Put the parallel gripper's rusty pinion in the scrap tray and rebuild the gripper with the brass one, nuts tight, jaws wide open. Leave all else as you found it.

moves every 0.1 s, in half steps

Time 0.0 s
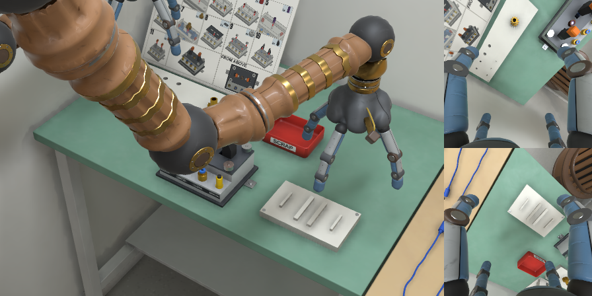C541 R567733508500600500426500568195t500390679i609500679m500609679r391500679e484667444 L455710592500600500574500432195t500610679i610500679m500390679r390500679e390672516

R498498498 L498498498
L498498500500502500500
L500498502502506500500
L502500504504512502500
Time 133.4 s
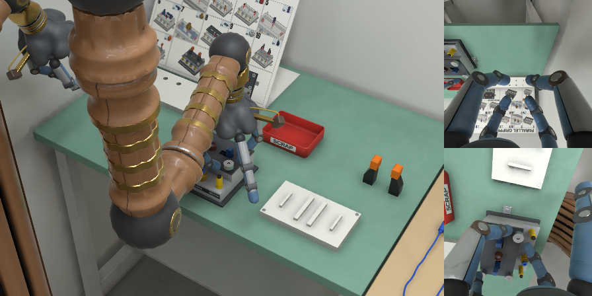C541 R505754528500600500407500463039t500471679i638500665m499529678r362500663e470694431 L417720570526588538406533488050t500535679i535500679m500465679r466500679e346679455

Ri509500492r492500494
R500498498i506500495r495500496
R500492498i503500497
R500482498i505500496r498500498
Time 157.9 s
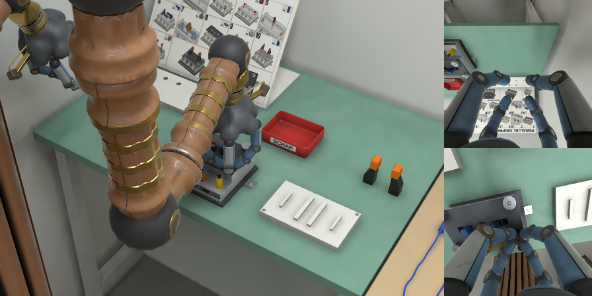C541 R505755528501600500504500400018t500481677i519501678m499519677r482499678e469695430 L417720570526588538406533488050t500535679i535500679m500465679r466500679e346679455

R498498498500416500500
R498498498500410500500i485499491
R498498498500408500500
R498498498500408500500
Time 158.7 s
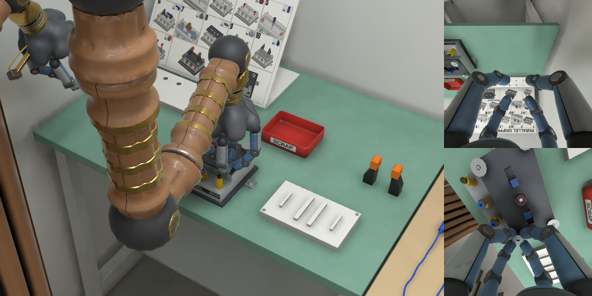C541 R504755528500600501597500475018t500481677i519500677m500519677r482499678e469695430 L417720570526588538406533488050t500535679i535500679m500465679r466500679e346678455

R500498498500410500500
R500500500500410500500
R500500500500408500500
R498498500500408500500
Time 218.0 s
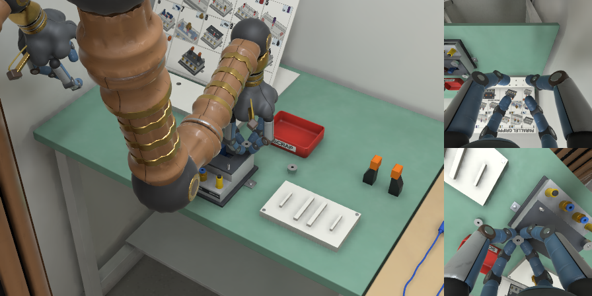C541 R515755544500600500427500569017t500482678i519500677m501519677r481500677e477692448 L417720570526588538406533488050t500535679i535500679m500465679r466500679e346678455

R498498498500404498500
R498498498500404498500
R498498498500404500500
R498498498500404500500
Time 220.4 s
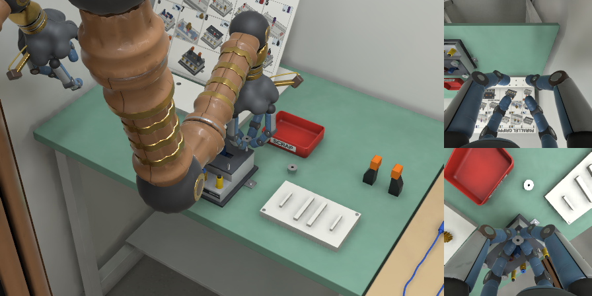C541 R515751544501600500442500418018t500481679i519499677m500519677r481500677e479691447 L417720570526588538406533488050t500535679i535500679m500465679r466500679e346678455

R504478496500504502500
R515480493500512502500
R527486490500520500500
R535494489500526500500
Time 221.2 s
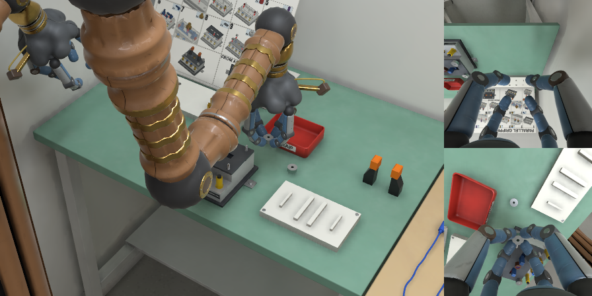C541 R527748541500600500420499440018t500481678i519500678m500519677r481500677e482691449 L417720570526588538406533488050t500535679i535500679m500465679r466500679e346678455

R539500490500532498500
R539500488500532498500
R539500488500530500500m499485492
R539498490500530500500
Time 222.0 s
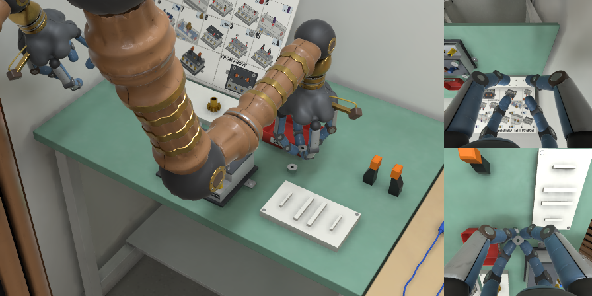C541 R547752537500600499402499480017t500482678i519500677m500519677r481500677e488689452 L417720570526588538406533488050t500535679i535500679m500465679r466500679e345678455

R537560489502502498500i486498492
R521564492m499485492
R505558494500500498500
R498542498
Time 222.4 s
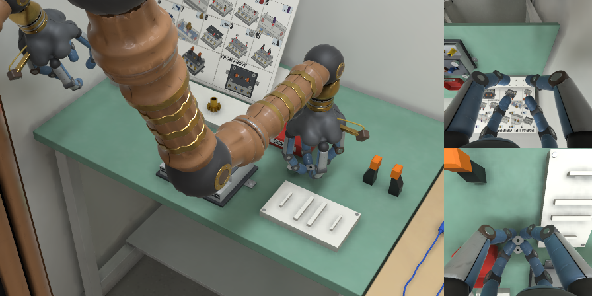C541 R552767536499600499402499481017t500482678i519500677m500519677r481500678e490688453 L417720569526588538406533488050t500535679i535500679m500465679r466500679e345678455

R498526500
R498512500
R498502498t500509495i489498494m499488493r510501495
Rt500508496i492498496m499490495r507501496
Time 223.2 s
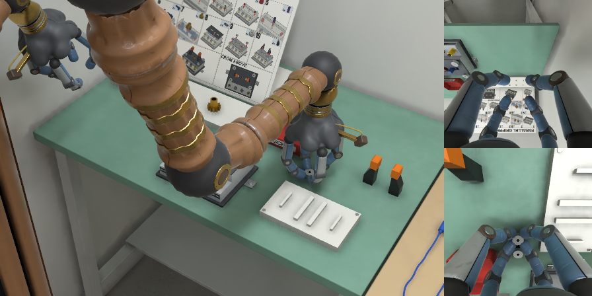C541 R552770536500600499402500481018t500481678i519500677m500519678r481500677e490688453 L417720569526588538406533488050t500535679i535500679m500465679r466500679e345678455

R498504498
R500504498
R500502498
R498502498
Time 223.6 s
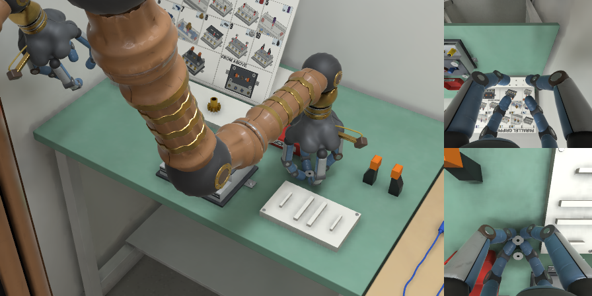C541 R552771536500600499402500481018t500481678i519500677m500519678r481500677e490688453 L417720570526588538406533488050t500535679i535500679m500465679r466500679e345678455

R498502498
R498502500
R498498498
R498498498
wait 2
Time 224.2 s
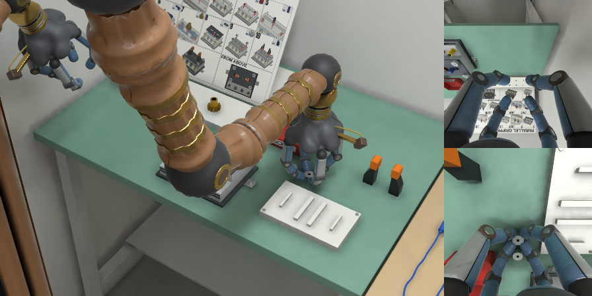C541 R552771536500600499402500481018t500482678i519500677m500519678r481500677e490688453 L417720569526588538406533488050t500535679i535500679m500465679r466500679e345678455

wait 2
Rt500505497i494499497m500493496r505501497
Rt500501499i499500499m500498499r501500499
Rt500499500i501500500m500501500r499500500
Rt500499500i501500500m500501500r499500500
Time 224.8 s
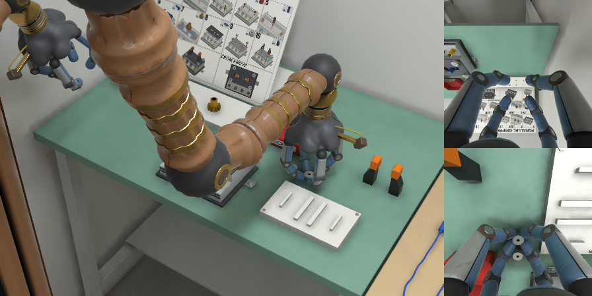C541 R552771536500600499402500481021t500480678i521500678m500521678r479500678e490688453 L417720569526588538406533488050t500535679i535500679m500465679r466500679e345678455

Rt500498500i502500500m500502500r498500500
Rt500497500i502500500m500502500r497500500
Rt500495500i504500500m500504500r496500500
Ri502500500m500503500r498500500
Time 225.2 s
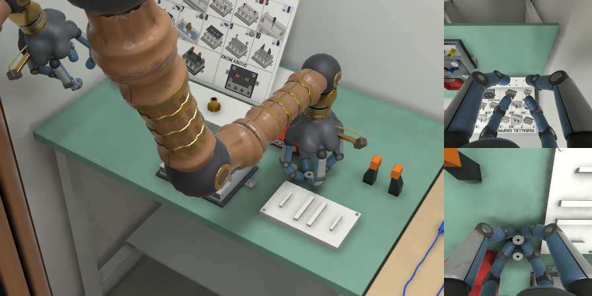C541 R552771536500600499402500481026t500477678i523500678m500523678r477500678e490688453 L417720570526588538406533488050t500535679i535500679m500465679r466500679e345678455

Rt500498500
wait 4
R498494500
R498488500
R500482500t500499500i501500500m500501500r499500500
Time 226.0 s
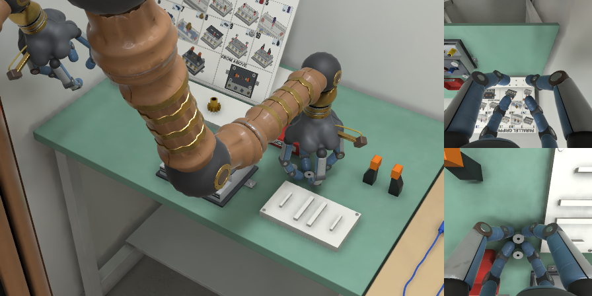C541 R552770536500600500402500481030t500475678i524500678m500525678r476500678e490688453 L417720570526588538406533488050t500535679i535500679m500465679r466500679e345678455

R500476498i502500501r498500501
R500466498t500498501
R498464498i502500501m500501501
R498478498
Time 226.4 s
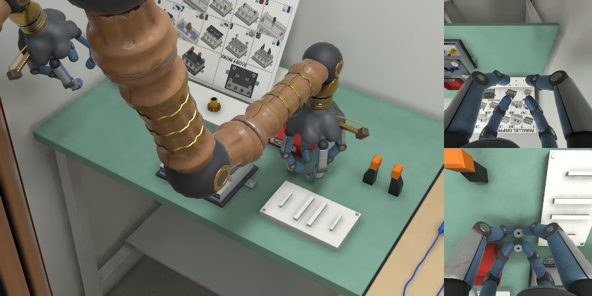C541 R552764536500600500402500481033t500473679i526500679m500526678r474500678e489688452 L417720570526588538406533488050t500535679i535500679m500465679r466500679e345678455

hold
hold
R500494500500504500500
R498486500500510500500
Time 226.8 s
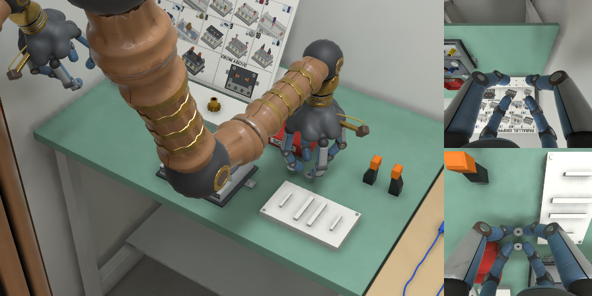C541 R552763536500600499402500482034t500473679i526500679m500526679r474500678e490688453 L417720570526588538406533488050t500535679i535500679m500465679r466500679e345678455

R498478500500518500500
R498474498500524500500
R498468498500528500500
R498462498500532500500
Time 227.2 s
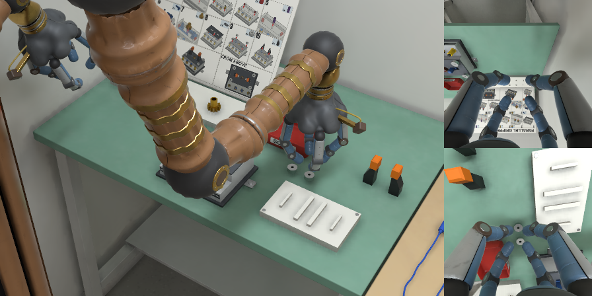C541 R552758536500600500400500496034t500473679i526500679m500526679r474500678e489688453 L417720570526588538406533488050t500535679i535500679m500465679r466500679e345678455

R498460498500534502500
R496462500500534502500
R486470505500534500500
R471478509500532500500
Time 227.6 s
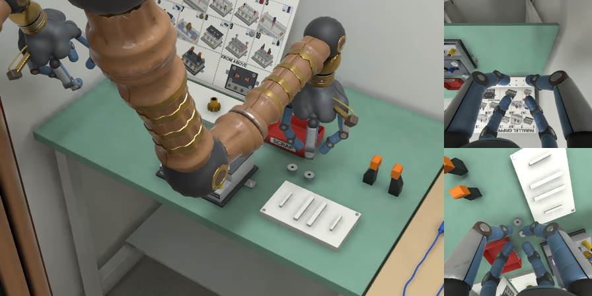C541 R551749536500600500403500525033t500473679i526500679m500526679r474500678e488688453 L417720569526588538406533488050t500535679i535500679m500465679r466500679e345678455

R452488518500532500500
R435496526500534500500
R429498530500534500500
R429498528500534502500
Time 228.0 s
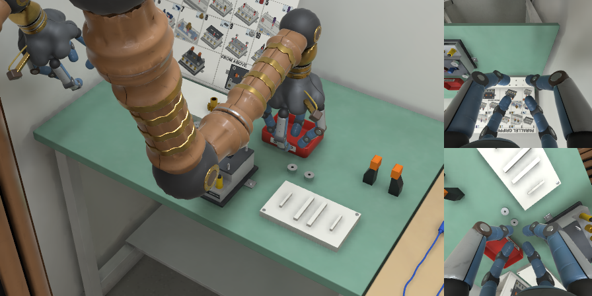C541 R540748541500600500412500547033t500473679i526500679m500526679r474500678e484689453 L417720569526588538406533488050t500535679i535500679m500465679r466500679e345678455

R429498528500534502500
R429500528500532500500
R429498528500532500500
R429496526500534502500
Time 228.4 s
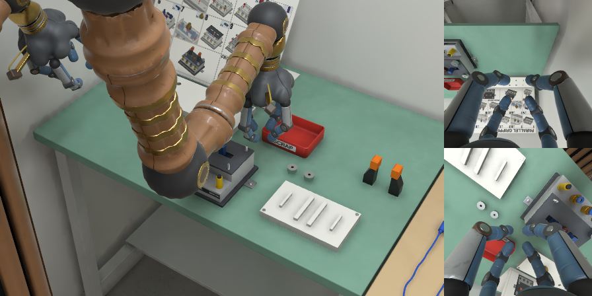C541 R522748548500600500429501570033t500473679i526500679m500526679r474500678e480690454 L417720570526588538406533488050t500535679i535500679m500465679r466500679e346678455

R429496526500534502500
R429500526502532500500
R429500526502532500500
R429500526500534502500
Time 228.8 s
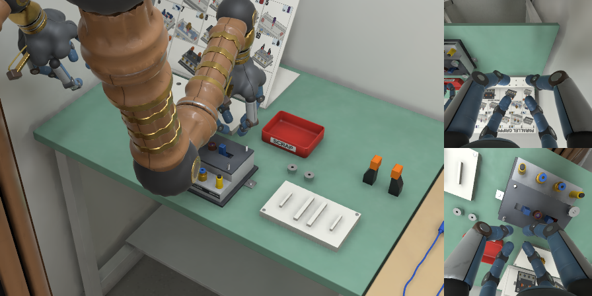C541 R507748554500600500449500586033t500473679i526500679m500526679r474500678e477689455 L417720570526588538406533488050t500535679i535500679m500465679r466500679e346678455

R429500528500534502500
R431498530500532500500
R437498528502530500500
R447498525502526502500
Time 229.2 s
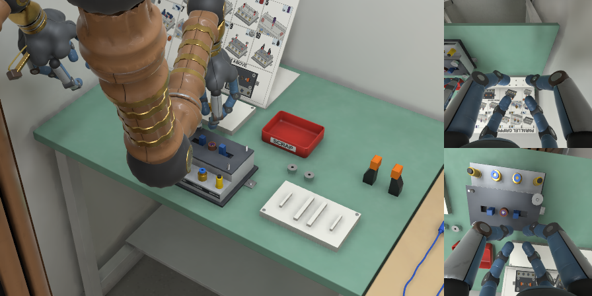C541 R493748560501600500470501595033t500473679i526500679m500526679r474500678e474688459 L417720570526588538406533488050t500535679i535500679m500465679r466500679e346678455

R464504515500518502500
R479506506500510500500
R492504501
R498500498
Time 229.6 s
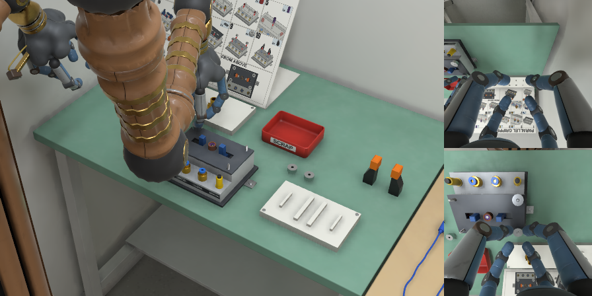C541 R486749564500600499482501598033t500473679i526500679m500526679r474500678e473688461 L417720570526588538406533488050t500535679i535500679m500465679r466500679e346678455

hold
hold
R500498498502520500500
R500498498502544500500
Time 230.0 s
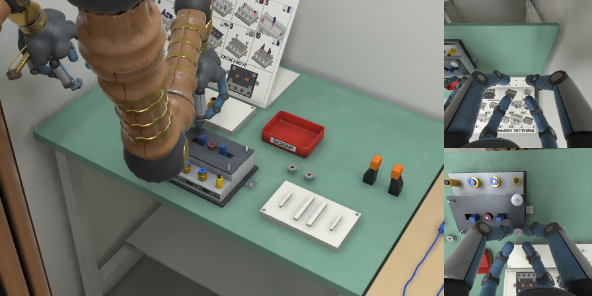C541 R486749564500600500487500599033t500473679i526500679m500526679r474500678e472688461 L417720570526588538406533488050t500535679i535500679m500465679r466500679e346678455

R500500498500566500500
R500500498500584502500
R500500498502592500500
R500500496502594500500
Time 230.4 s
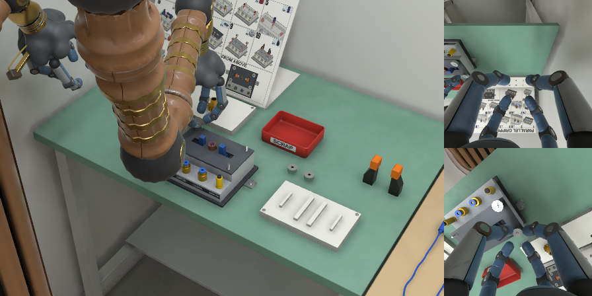C541 R486749564500600500545500589033t500473679i526500679m500526679r474500678e471688461 L417720570526588538406533488050t500535679i535500679m500465679r466500679e346678455

R500500496500594500500e484500503
R500500496500594500500
R498500498500594500500
R500500498500594500500
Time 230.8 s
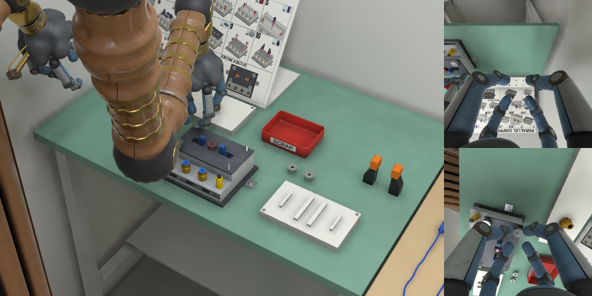C541 R486750564500600500593500536033t500473679i526500679m500526679r474500678e468688461 L417720570526588538406533488050t500535679i535500679m500465679r466500679e346679455

R498500498502594500500
R500500496502594500500
R500500496500594500500
R500500496500594500500
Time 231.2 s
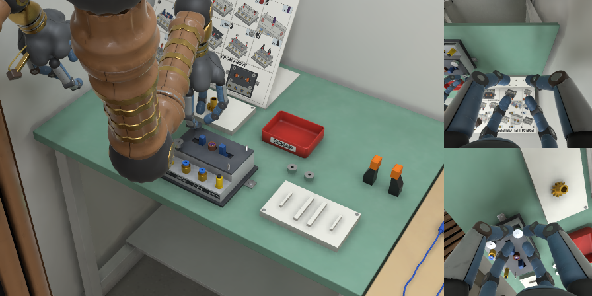C541 R486750564500600501594500465033t500473679i526500679m500526679r474500678e466688461 L417720570526588538406533488050t500535679i535500679m500465679r466500679e346679455

R500500498500594500500
R500500498500594500500
R500498498500594500500
R498500496502590498500
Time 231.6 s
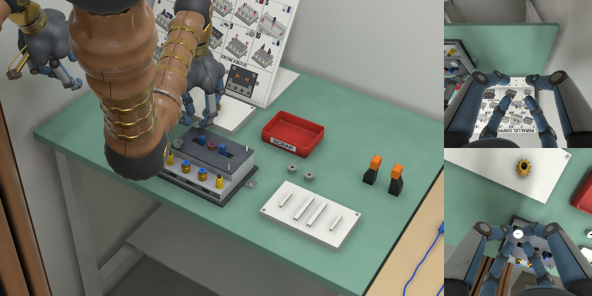C541 R486750564500600500555500416033t500473679i526500679m500526679r474500678e464688462 L417720570526588538406533488050t500535679i535500679m500465679r466500679e346679455

R500500496502574498500
R500502496500554500500
R500508498500528500500
R498516498
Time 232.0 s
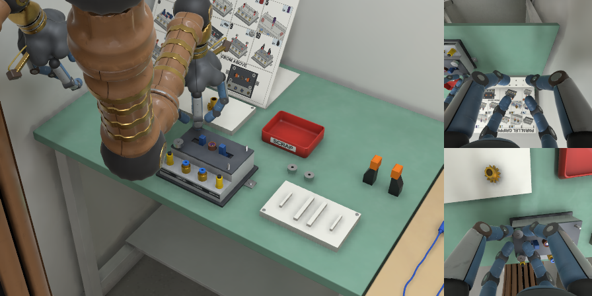C541 R486751564501600500508500400033t500473679i526500679m500526679r474500678e463688462 L417720570527588538406533488050t500535679i535500679m500465679r466500679e346679455

R500518498
R500516498
R500514498
R500512498
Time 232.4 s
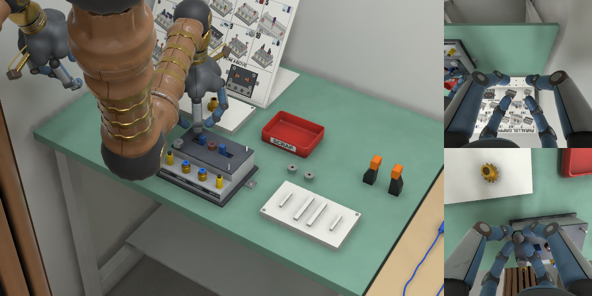C541 R486755564501600500507500400033t500473679i526500679m500526679r474500678e463688462 L417720570526588538406533488050t500535679i535500679m500465679r466500679e346679455

R500506496
R498502496
Rm500501500
hold
Rt500503500i497500500m500498501r502500501
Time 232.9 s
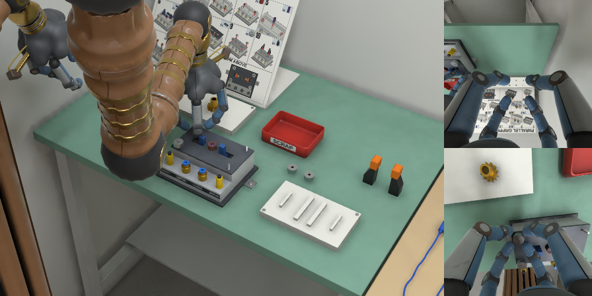C541 R486756564501600500507500400033t500473679i526500679m500526678r474500678e463688462 L417720570527588538406533488050t500535679i535500679m500465679r466500679e346679455

Rt500506500i495500500m500496501r504500501
Ri495500500r505500500
Rt500506500i500500499m500494500r501500500
Rt500502499i496501498m499497499r504500498
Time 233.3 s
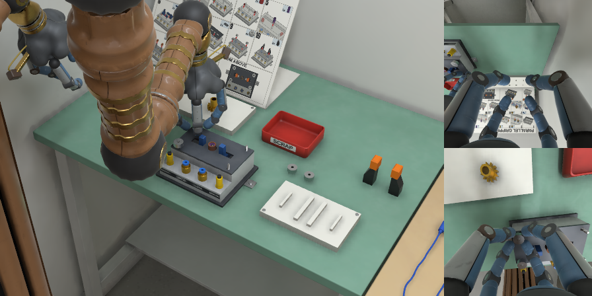C541 R486756564501600500507500400022t500480679i524499679m501521679r476499680e463688462 L417720570527588538406533488050t500535679i535500679m500465679r466500679e346679455

Rt500505497i490501495m499492496r511501495
Rt500509494i483500492m499485491r518501490
Rt500512492i481500489m499481488r523501487
Rt500511494i482500490
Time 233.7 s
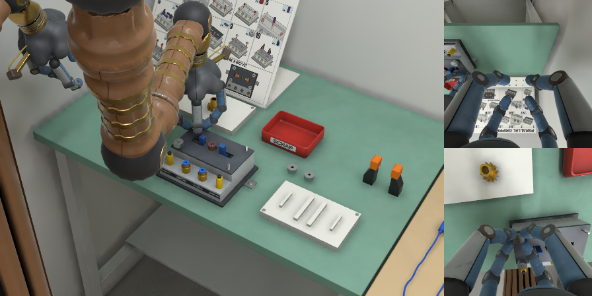C541 R486757564501600500507500400017t500483677i520500677m501520677r479496678e463688462 L417720570526588538406533488050t500535679i535500679m500465679r466500679e346679455

Rm499482490r521505488
Rr519507489
R500498496500500500500
Rm500483490
hold
R500498496500496500500r519508489
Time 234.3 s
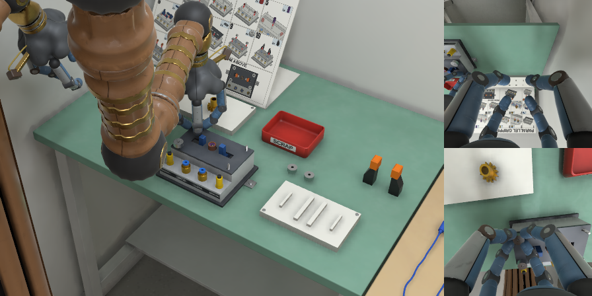C541 R486757564501600500507500400017t500483677i519500677m501520677r479496678e463688462 L417720570526588538406533488050t500535679i535500679m500465679r466500679e346679455

R500498496500478500500
R500498496500454498500r520509489
R500498496500430498500r520511489
R500498496500410500500m500483490r519507489
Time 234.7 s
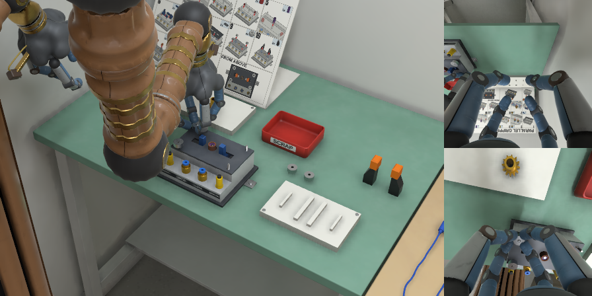C541 R486756564501600501546500411012t500486675i516500675m500518676r484496676e464688462 L417720570527588538406533488050t500535679i535500679m500465679r466500679e346678455

R501498494500402500500m500483491
R502498496500400500500i486501492r515503491
R502498496500400498500i486502492
R502498498500402498500
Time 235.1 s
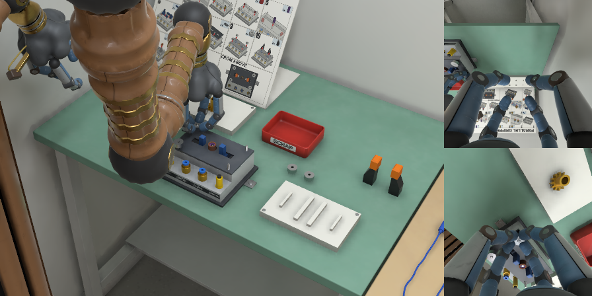C541 R486757564501600501594500467011t500486675i516500675m500517676r484494676e467688461 L417720570527588538406533488050t500535679i535500679m500465679r466500679e345678455

R502498498500402500500r515505492
R502498498500402500500
R504498498500402500500
R504498500500402500500
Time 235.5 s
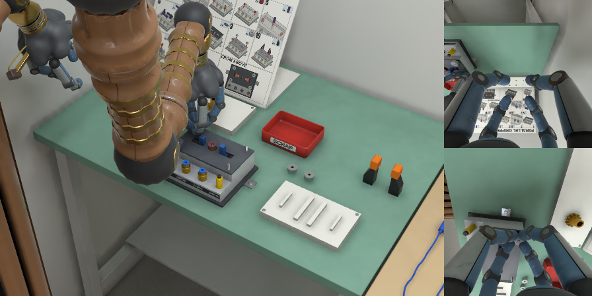C541 R486757563500600501592500539011t500486675i515500675m499517676r484494676e469688460 L417720570527588538406533488050t500535679i535500679m500465679r466500679e346679455

R502498500500402500500e502498504
R502498500500402500500
R500498500500402500500
R500498502500400500500
